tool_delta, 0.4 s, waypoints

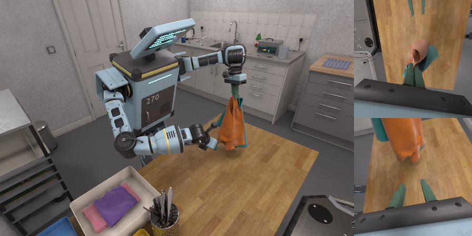R 158 683 777, 44 76 47, 75 -2 -66, 40. L 290 475 928, 6 98 -20, -49 20 85, 2. Base. Camera 1651, -2 54 84, 100 4 0

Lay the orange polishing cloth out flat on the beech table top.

R512494494505501495497 L513503500500500525498 B500500500
